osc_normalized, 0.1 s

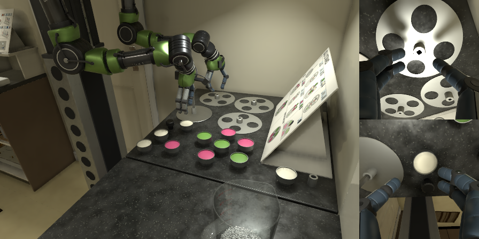R 414 -16 961, -8 -1 -100, 5 -100 1, 57, tips 0 -38 145, 12 37 147, -12 37 147. L 436 293 921, 6 -5 -100, 67 74 0, 42, tips 0 30 146, 12 -29 147, -12 -29 147. Base. Camera 771 -762 1353, -41 78 -48, 90 43 -7

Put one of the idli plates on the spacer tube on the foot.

[-0.061, -0.105, -0.030, 0.013, -0.024, 0.064, -0.03, 0.000, -0.007, 0.000, 0.000, 0.007, 0.000, 0.000, 0.007, 0.000, 0.003, 0.000, -0.030, 0.018, 0.016, -0.018, 0.34, 0.000, 0.000, 0.000, 0.000, 0.000, 0.000, 0.000, 0.000, 0.000, 0.000, 0.000, 0.000]
